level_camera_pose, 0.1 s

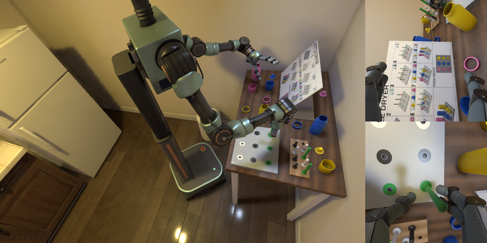R 301 900 567, -3 98 18, 32 -16 93, 34, tips 0 -26 146, 12 25 147, -12 25 147. L 353 779 920, 49 44 -76, -46 86 20, 126, tips 0 75 145, 12 -74 147, -12 -74 147. Base. Camera 994, -18 77 61, 97 23 0
R575725392497598518532484593034t500500500i500500500m500500500 L588695480549544424454586520126t500500500i500500500m500500500 B500500500

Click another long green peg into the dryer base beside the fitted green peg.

R575720392497598518532484593034
